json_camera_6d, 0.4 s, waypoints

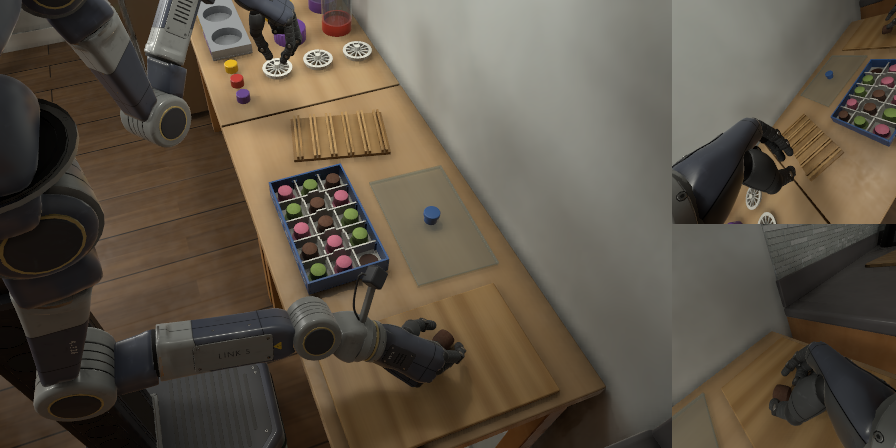R 170 178 874, 55 -7 83, 72 55 -43, 23, tips 15 20 124, 15 74 125, 6 43 74, -10 40 66, -21 39 59. L -114 -325 1062, 0 61 79, -100 -4 3, 13, tips 15 -33 124, 24 -61 126, 6 -61 126, -10 -40 66, -22 -39 59. Base. Camera 852, 0 -61 -79
{"right": {"position": [0.170, 0.178, 0.874], "rotation": [0.428, -0.833, -0.350, 0.717, 0.549, -0.430], "gripper": 0.023, "thumb": [0.015, 0.020, 0.124], "index": [0.015, 0.074, 0.125], "middle": [0.006, 0.043, 0.074], "ring": [-0.010, 0.040, 0.066], "little": [-0.021, 0.039, 0.059]}, "left": {"position": [-0.114, -0.325, 1.062], "rotation": [-0.051, 0.788, -0.613, -0.999, -0.041, 0.030], "gripper": 0.013, "thumb": [0.015, -0.033, 0.124], "index": [0.024, -0.061, 0.126], "middle": [0.006, -0.061, 0.126], "ring": [-0.010, -0.040, 0.066], "little": [-0.022, -0.039, 0.059]}, "base": [0.000, 0.000, 0.000]}

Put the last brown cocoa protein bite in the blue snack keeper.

{"right": {"position": [0.170, 0.190, 0.893], "rotation": [0.428, -0.833, -0.352, 0.716, 0.550, -0.430], "gripper": 0.023, "thumb": [0.015, 0.021, 0.124], "index": [0.014, 0.074, 0.126], "middle": [0.006, 0.043, 0.074], "ring": [-0.010, 0.040, 0.066], "little": [-0.021, 0.039, 0.059]}, "left": {"position": [-0.114, -0.326, 1.062], "rotation": [-0.051, 0.788, -0.613, -0.999, -0.041, 0.029], "gripper": 0.013, "thumb": [0.015, -0.033, 0.124], "index": [0.024, -0.060, 0.126], "middle": [0.006, -0.061, 0.125], "ring": [-0.010, -0.040, 0.066], "little": [-0.022, -0.039, 0.059]}, "base": [0.000, 0.000, 0.000]}
